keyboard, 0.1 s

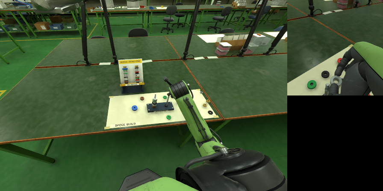R 183 494 468, -26 90 35, 81 0 58, 8, tips 18 30 107, 19 62 108, 7 44 63, -10 42 56. Base. Head -18 48. Camera 663, 0 74 67, 100 0 0

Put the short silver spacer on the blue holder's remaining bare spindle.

> a3 f4 w3 q1 x8
